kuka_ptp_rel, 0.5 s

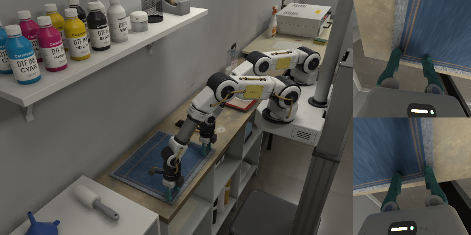R joints -55 75 0 62 -1 43 54, 348 243 28, 0 0 -100, 3 -100 0, 43. L joints 51 67 -3 79 5 33 -54, 337 554 28, 0 0 -100, 3 -100 0, 43. Torso joints 742. Camera -163 1255 961, 46 -69 -55, -84 -54 -3

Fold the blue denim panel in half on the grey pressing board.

R: PTP_REL {A1 -0.10, A2 0.20, A3 -0.10, A4 -0.39, A5 -0.04, A6 0.36, A7 0.14}
R: GRIP(27.1)
L: PTP_REL {A1 0.10, A2 0.09, A3 0.10, A4 -0.22, A5 0.03, A6 0.27, A7 -0.08}
L: GRIP(33.0)
